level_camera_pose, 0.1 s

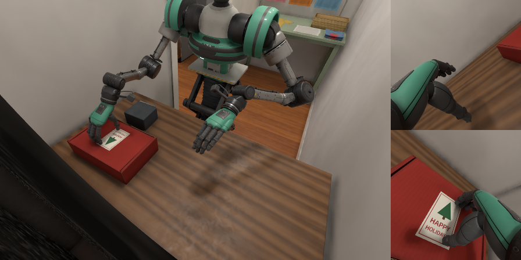R -340 595 565, -1 100 -1, -52 -1 -85, 80, tips 15 -1 125, 21 94 125, 4 94 126, -12 95 122, -27 94 107. L 54 510 453, -28 90 -33, 59 43 68, 96, tips 15 12 123, 21 -105 124, 4 -106 126, -13 -107 122, -28 -104 102. Base. Camera 694, 3 70 71, 100 -4 0
R415649391499600499448499415080t500500500i500500500m500500500r500500500l500500500 L514627363472590467559543568096t500500500i500500500m500500500r500500500l500500500 B500500500

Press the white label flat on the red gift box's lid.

R415651391499600500448499415080t500501500m500500499l500501500 L514628363472590467559543568096
